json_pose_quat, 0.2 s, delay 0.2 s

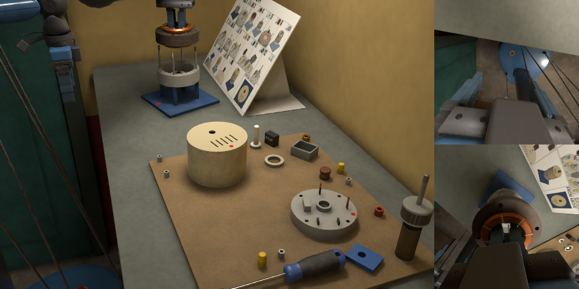R 467 257 1054, -1 0 -100, 91 -41 0, 16. L 162 212 944, 0 0 -100, 0 -100 0, 94. Base. Camera 252 -916 1406, 23 83 -51, 96 -27 -1
{"right": {"position": [0.467, 0.257, 1.054], "rotation": [0.001, -0.840, -0.542, 0.002], "gripper": 0.016}, "left": {"position": [0.162, 0.212, 0.944], "rotation": [0.001, 1.000, 0.000, -0.001], "gripper": 0.094}, "base": [0.000, 0.000, 0.000]}

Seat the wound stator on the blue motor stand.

{"right": {"position": [0.463, 0.258, 1.050], "rotation": [-0.002, -0.840, -0.542, 0.000], "gripper": 0.040}, "left": {"position": [0.161, 0.211, 0.945], "rotation": [0.000, 1.000, 0.000, 0.000]}}
